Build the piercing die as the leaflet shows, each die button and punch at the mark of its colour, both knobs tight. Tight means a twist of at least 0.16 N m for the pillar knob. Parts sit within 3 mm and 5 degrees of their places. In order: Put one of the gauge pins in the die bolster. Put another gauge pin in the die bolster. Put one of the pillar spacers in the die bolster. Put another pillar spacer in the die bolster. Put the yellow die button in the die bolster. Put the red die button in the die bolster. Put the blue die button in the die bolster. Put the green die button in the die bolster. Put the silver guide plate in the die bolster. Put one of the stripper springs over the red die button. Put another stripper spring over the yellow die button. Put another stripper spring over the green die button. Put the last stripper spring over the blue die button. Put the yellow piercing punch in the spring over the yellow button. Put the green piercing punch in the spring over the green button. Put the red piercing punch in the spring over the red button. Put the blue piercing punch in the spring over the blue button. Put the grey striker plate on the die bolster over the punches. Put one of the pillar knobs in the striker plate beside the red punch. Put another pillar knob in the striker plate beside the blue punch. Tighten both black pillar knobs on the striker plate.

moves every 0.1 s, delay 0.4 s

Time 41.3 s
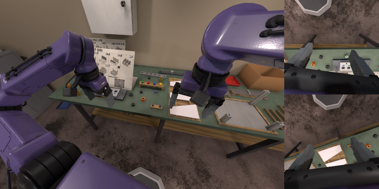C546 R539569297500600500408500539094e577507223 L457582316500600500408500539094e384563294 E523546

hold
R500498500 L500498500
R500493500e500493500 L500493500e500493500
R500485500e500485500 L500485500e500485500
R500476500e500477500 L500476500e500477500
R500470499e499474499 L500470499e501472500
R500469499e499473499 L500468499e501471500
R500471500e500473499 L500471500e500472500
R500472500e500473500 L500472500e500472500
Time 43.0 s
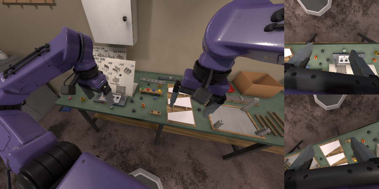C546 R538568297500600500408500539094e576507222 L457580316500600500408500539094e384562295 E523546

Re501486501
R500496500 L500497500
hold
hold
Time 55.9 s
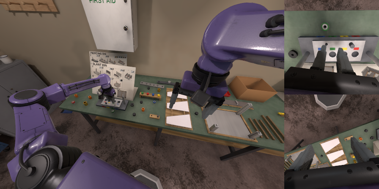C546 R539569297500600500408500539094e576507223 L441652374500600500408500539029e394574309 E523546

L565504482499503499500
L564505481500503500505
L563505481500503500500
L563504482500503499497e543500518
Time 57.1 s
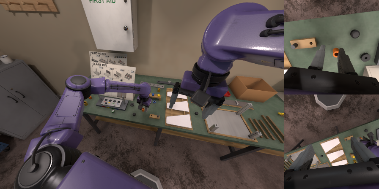C546 R539569297500600500408500539094e576507222 L507657356499600499413500549034e433573330 E523546

L518501496
hold
hold
hold
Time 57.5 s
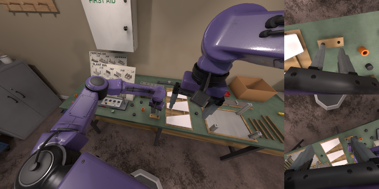C546 R539569297500600500408500539094e576507223 L527658351499600500414499552034e451575331 E523546

hold
L500504499
L500510499
L500519498
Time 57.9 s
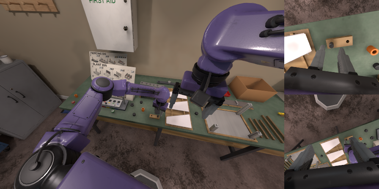C546 R539569297500600500408500539094e576507223 L532658350500600500415500552034e455575330 E523546

L500523499
L500522499
L500516500
hold
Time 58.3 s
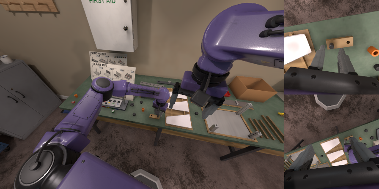C546 R539569297500600500408500539094e576507223 L532660350500600500415500552034e455576330 E523546

hold
hold
L500500500501500500466
hold
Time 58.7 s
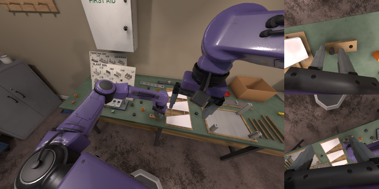C546 R539569297500600500408500539094e576507222 L532667349500600500415500552034e457579330 E523546

hold
hold
L500499499
L500493499e496499500
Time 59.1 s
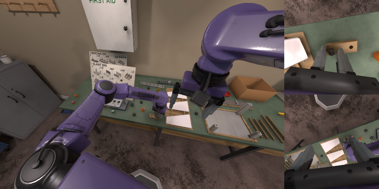C546 R539569297500600500408500539094e576507223 L532668349500600500415500552014e457580330 E523546

Re501500500 L500484500e496495501
L500470500e493487502
L500459497e491479501
L499458486499501500500
L498466474
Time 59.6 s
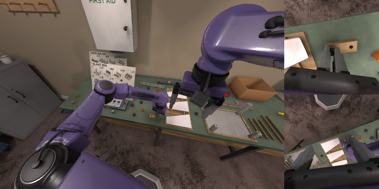C546 R538570297500600500408500539094e576507222 L532667349500600501415500552012e457580330 E523546

L497484456499502501500
L497499444500503501500e497489499
L496511436500504501500e498498500
L497514438
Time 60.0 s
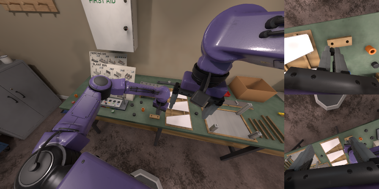C546 R539570297500600500408500539094e577507223 L532654347501600501415500553012e453574330 E523546

L497512449499502500500
L498509464499502500500
L499505480
hold
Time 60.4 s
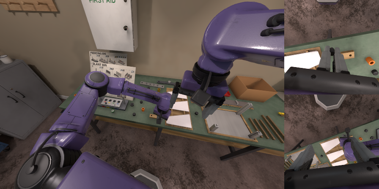C546 R539569297500600500408500539094e576507223 L531653329500600501417499556012e452569330 E523546

hold
hold
hold
hold
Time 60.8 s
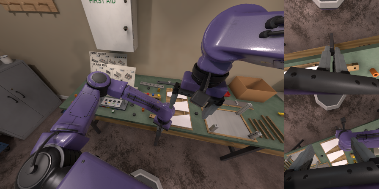C546 R539570297500600500408500539094e577507223 L530656317500600500418500557012e453569330 E523546

B497500506
B491500518
B484500532
L497498498 B477499544
R496499498 L497498498 B472499554
R497499498 B467498563
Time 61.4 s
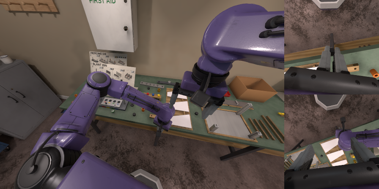C546 R538570297500600500408500539094e576507222 L530656316500600500418500557012e453569330 E523546

B464498570
L500500500 B461497576
B459497578
R499500499 L499500499 B459497579
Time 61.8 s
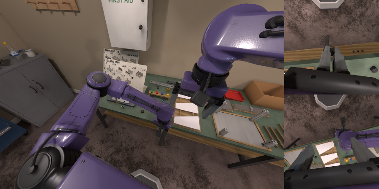C546 R538570297500600500408500539094e576507222 L530656316500600500418500557012e453569330 E523546

B460497576
B462497573
B464498567
R502500500 B468498559
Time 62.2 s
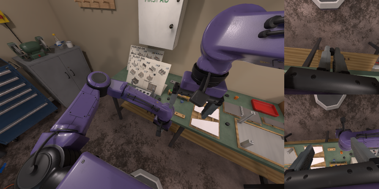C546 R538570297500600500408500539094e576507222 L530656316500600500418500557012e453569330 E523546

B474498550
B480499540
L502500501 B486499526
B492499514
